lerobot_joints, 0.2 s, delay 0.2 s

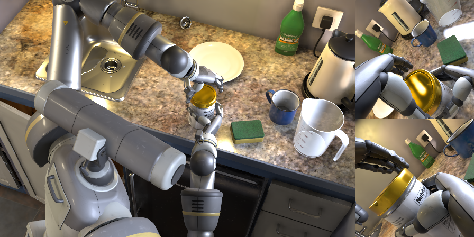R joints 58 6 -51 108 -164 30 -78, 605 213 75, -3 100 0, 100 3 1, 74, tips 13 -3 105, 18 86 105, 3 80 106, -11 81 103, -24 89 85. L joints -1 128 37 129 79 -55 74, 605 205 129, 0 0 -100, -100 0 0, 81, tips 13 14 101, 17 -93 102, 4 -95 102, -10 -96 99, -23 -90 84. Torso joints 145. Camera 137 -519 1137, 28 54 -80, 90 -44 2
{"right_j1.pos": 57.6, "right_j2.pos": 6.0, "right_j3.pos": -51.2, "right_j4.pos": 108.1, "right_j5.pos": -164.4, "right_j6.pos": 29.9, "right_j7.pos": -77.7, "right_grip.pos": 92, "right_thumb_x.pos": 12.5, "right_thumb_y.pos": -3.3, "right_thumb_z.pos": 104.6, "right_index_x.pos": 17.9, "right_index_y.pos": 86.0, "right_index_z.pos": 105.3, "right_middle_x.pos": 3.2, "right_middle_y.pos": 80.1, "right_middle_z.pos": 105.9, "right_ring_x.pos": -10.5, "right_ring_y.pos": 81.2, "right_ring_z.pos": 102.8, "right_little_x.pos": -23.7, "right_little_y.pos": 89.0, "right_little_z.pos": 84.8, "left_j1.pos": -1.4, "left_j2.pos": 127.6, "left_j3.pos": 37.1, "left_j4.pos": 129.1, "left_j5.pos": 78.7, "left_j6.pos": -54.9, "left_j7.pos": 73.7, "left_grip.pos": 100, "left_thumb_x.pos": 12.6, "left_thumb_y.pos": 14.3, "left_thumb_z.pos": 100.5, "left_index_x.pos": 17.3, "left_index_y.pos": -93.0, "left_index_z.pos": 101.6, "left_middle_x.pos": 3.5, "left_middle_y.pos": -95.1, "left_middle_z.pos": 101.8, "left_ring_x.pos": -10.1, "left_ring_y.pos": -95.5, "left_ring_z.pos": 99.1, "left_little_x.pos": -23.2, "left_little_y.pos": -90.4, "left_little_z.pos": 84.0, "t1.pos": 144.8}

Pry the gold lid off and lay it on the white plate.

{"right_j1.pos": 57.7, "right_j2.pos": 6.0, "right_j3.pos": -51.2, "right_j4.pos": 108.2, "right_j5.pos": -164.3, "right_j6.pos": 30.1, "right_j7.pos": -77.8, "right_grip.pos": 73, "right_thumb_x.pos": 13.2, "right_thumb_y.pos": 35.8, "right_thumb_z.pos": 102.5, "right_index_x.pos": 17.4, "right_index_y.pos": 65.5, "right_index_z.pos": 108.8, "right_middle_x.pos": 3.2, "right_middle_y.pos": 66.5, "right_middle_z.pos": 104.6, "right_ring_x.pos": -9.6, "right_ring_y.pos": 75.7, "right_ring_z.pos": 103.0, "right_little_x.pos": -23.7, "right_little_y.pos": 89.0, "right_little_z.pos": 84.8, "left_j1.pos": -2.1, "left_j2.pos": 127.7, "left_j3.pos": 36.8, "left_j4.pos": 129.4, "left_j5.pos": 77.4, "left_j6.pos": -54.5, "left_j7.pos": 74.8, "left_grip.pos": 100, "left_thumb_x.pos": 12.6, "left_thumb_y.pos": 15.7, "left_thumb_z.pos": 100.3, "left_index_x.pos": 17.4, "left_index_y.pos": -94.4, "left_index_z.pos": 101.2, "left_middle_x.pos": 3.6, "left_middle_y.pos": -94.3, "left_middle_z.pos": 102.9, "left_ring_x.pos": -10.2, "left_ring_y.pos": -95.5, "left_ring_z.pos": 98.5, "left_little_x.pos": -23.7, "left_little_y.pos": -93.5, "left_little_z.pos": 81.4, "t1.pos": 144.7}
